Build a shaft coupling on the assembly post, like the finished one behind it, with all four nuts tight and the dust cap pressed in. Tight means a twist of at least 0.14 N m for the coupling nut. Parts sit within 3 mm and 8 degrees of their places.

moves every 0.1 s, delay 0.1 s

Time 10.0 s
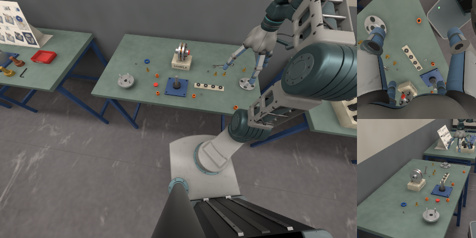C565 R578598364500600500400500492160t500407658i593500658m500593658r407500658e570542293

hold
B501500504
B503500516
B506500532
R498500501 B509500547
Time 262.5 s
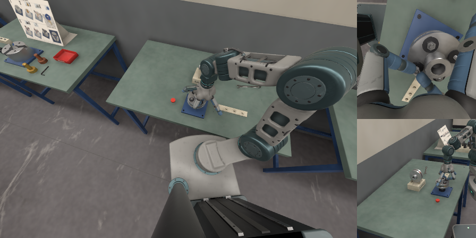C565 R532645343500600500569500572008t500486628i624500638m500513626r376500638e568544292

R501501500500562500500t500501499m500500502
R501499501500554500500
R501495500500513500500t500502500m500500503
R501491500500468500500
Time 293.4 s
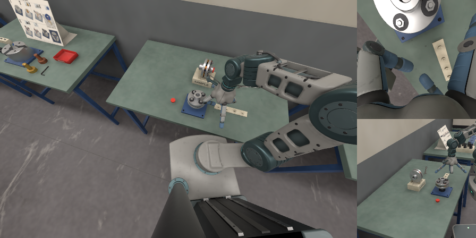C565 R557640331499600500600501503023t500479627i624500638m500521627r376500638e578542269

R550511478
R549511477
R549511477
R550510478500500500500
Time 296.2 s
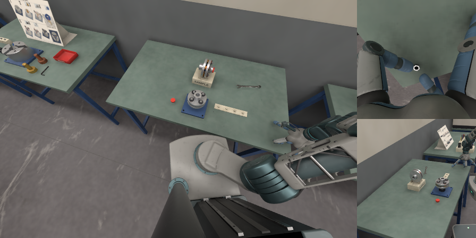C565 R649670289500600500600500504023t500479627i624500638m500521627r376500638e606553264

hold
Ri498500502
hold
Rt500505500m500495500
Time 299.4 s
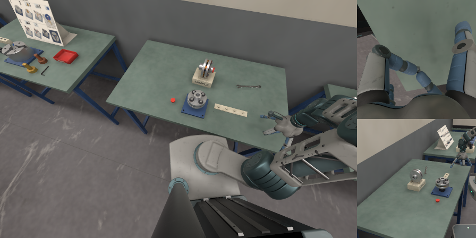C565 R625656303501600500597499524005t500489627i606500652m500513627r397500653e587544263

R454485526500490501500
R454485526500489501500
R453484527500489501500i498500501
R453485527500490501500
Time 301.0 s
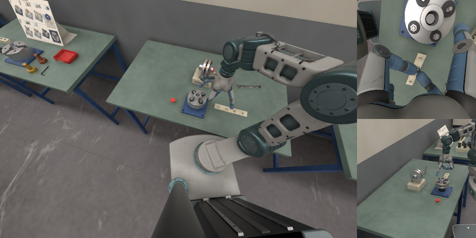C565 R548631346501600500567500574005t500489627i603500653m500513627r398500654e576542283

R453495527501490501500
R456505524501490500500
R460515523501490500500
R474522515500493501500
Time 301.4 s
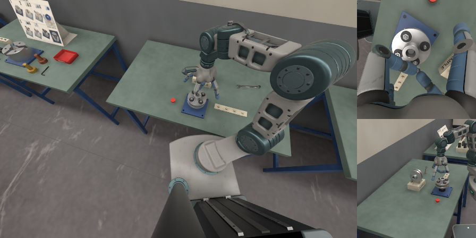C565 R529631357501600500555500583005t500489627i603500653m500513627r398500654e567544298

R489521506500495501500
R498513502501497501500
hold
hold
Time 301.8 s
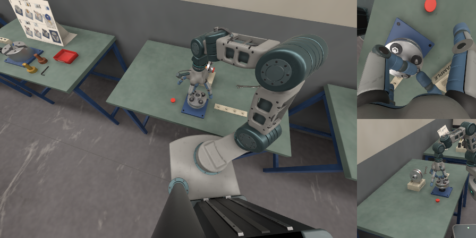C565 R523638360500600500549500587005t500489627i603500653m500513627r398500654e562547305

hold
R500504499
R500508499m500497498r498500499
R500510499i502500499r497500499
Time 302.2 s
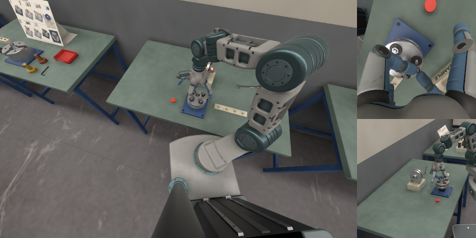C565 R523639360500600500550500587005t500489627i603500653m500513628r398500653e561547305

R500509499i503500498r496500498
R500508499i504500498m500498498r496500498
R501507499i504500497r496500498
R501506500i504500498r496500498
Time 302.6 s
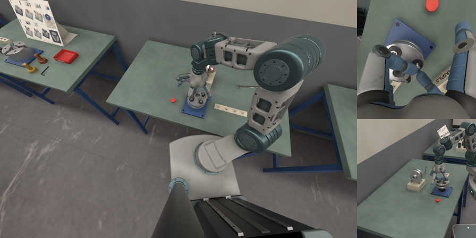C565 R523642360500600500550500587005t500489627i606500651m500513628r394500652e561547306

R500506500500503500500t500501499i503500498r497500498
R500504500500520500500r497500497
R500502500500539500500i501500499m500498499r496500497
R500501500500551500500i501500499r499500499
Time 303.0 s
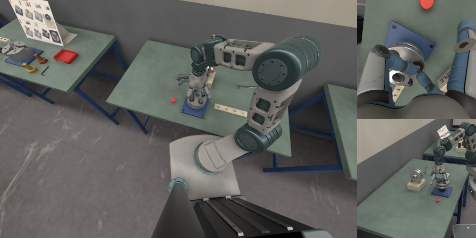C565 R524644360500600500572500569005t500489627i610500649m500513627r389500648e560548307

R500501500500555500500
R500501500500557500500i501500499
R501501500500553500500e500504498
R501500500500534500500
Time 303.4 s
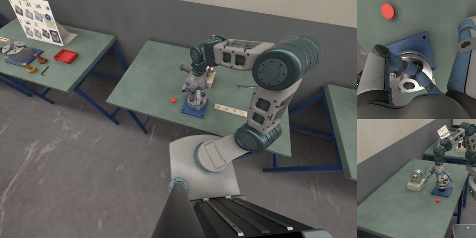C565 R523644360500600500600500506005t500489627i610500648m500512627r389500648e560547307

R501500500500513500500
hold
hold
R501497500500476500500
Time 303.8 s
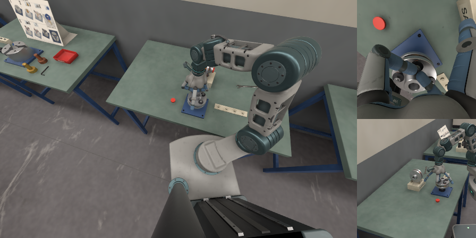C565 R523644360500600500599500485005t500488627i611500648m500512627r389500648e560548306

R501495501500453500500t500501500m500499500
R500495501500443500500t500499500m500501500
R499499500500442500500i504500497r496500497
R499504500500442500500t500498500i508500494r491500494
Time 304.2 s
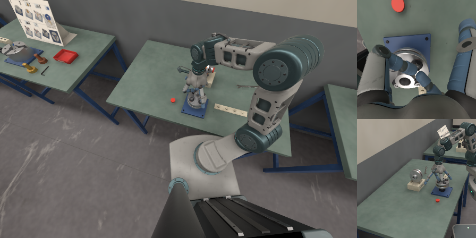C565 R523643360500600500582500557005t500488628i611500648m500512627r389500648e561547306

R500509500500450500500i510500493r490500492
R500509500500490500500i509500493r491500493
R500507500500533500500
R500506500499556500500m500502504e499505500
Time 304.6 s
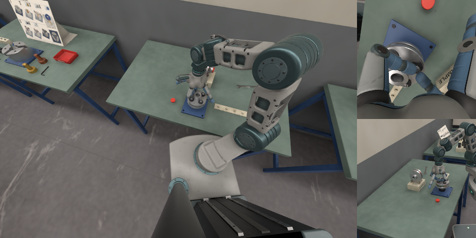C565 R523645360500600501562500578005t500487627i622500640m500511623r379500641e560547307

R500505500499561500500m500503506
R500503499500562500500t500500501m500504507
R500501500500553500500i501500499m500504506r499500499
R500496500500512500500t500501499i499500500m500501503
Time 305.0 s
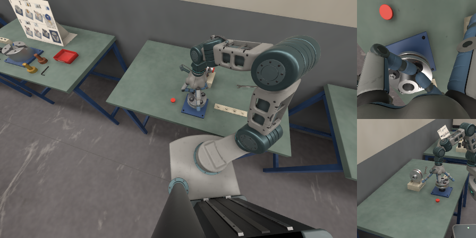C565 R523645360500600500600500496005t500487627i623500639m500511624r377500639e560548307

R500493500499468500500i497500503r503500502
R500494500500445500500t500502498i494500505m500498499r505500504
R500498500500440500500t500499501i502500498m500501501r499500499
R500504500500440500500m500501502
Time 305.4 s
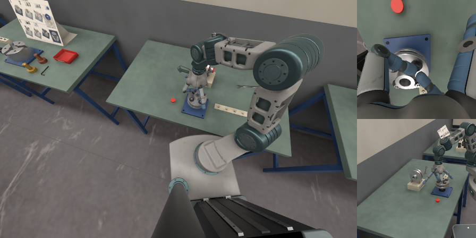C565 R523643360500600500588500547004t500488626i620500642m500511625r380500642e561547306

R500509500500449500500m500502502e498504502
R500509500500489500500r498500498
R500507499500533500500
R500506500500556500500m500503505
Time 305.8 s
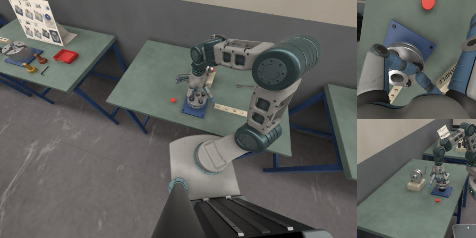C565 R523645361500600500562500578005t500487627i624500638m500511623r377500638e560548307

R500505499499561500500t500500501
R500503499499561500500m500504508
R500501500499553500500m500505509
R500496500500513500500m500506509
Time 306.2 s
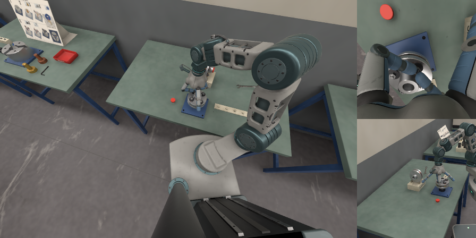C565 R523644360500600500600500496004t500487627i624500638m500510624r376500638e560547307

R501493500500468500500t500500501m500506509
R501494500500445500500m500506507e501501497
R500499500500440500500m500502502
R500505499500440500500t500500499m500498497
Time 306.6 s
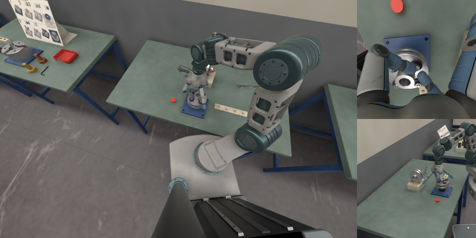C565 R524643360500600500588500547010t500487628i624500638m500516632r376500638e561547306

R499509500500448500500m500497495
R500509501500489500500
R500506500500534500500
R500504500500557500500t500500501m500498499
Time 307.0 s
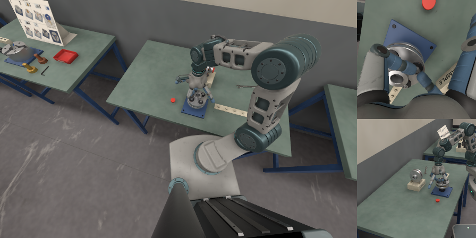C565 R523645360500600500562500578008t500487626i624500638m500514628r376500638e560548307

R500503500500561499500t500500502
R500501499500561499500e499503498
R500499499500553500500
R500495499500512500500t500500502m500497500
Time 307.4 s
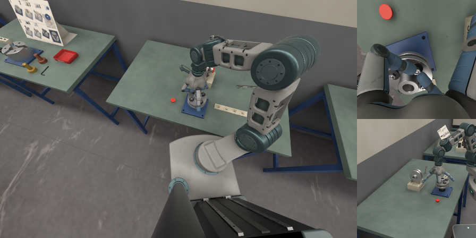C565 R523645360500600500600500504008t500487627i624500638m500514628r376500638e560548307

R500492500500468500500m500497499
R500493501500446500500
R500497500500441500500t500500499m500499499
R500505500500440500500m500501500
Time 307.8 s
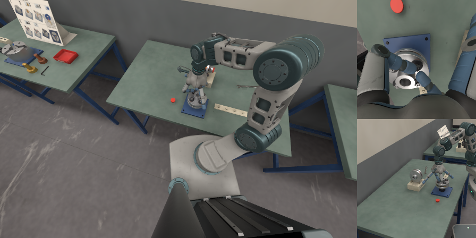C565 R523643360500600500589500546006t500487629i624500638m500512627r376500638e561547306

R500510500500448500500
R500509500500489500500e497506502
R500507500500533500500m500502503
R500506499500556500500m500503505
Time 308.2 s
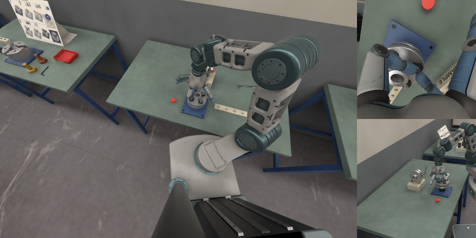C565 R523645361500600501570500572004t500487627i624500638m500510623r376500638e560548307

R500505500499561500500m500504506
R500503500499561500500m500505507
R500501500500553500500m500505508
R501496500500513500500m500506509
